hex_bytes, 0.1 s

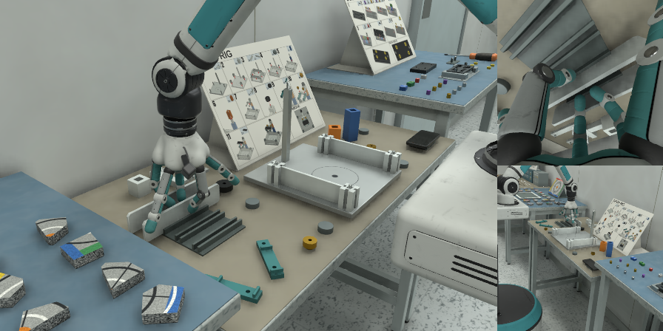R -129 427 748, -4 100 3, -78 -5 63, 31, tips 0 -24 147, 112 -37 130, 14 19 147, -14 19 147, -113 -36 129. Base. Camera 471, 0 42 91, 100 0 0

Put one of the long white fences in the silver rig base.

800800800800800800D4B8008348008008008007EE7E280381C7D9800800800800800800800
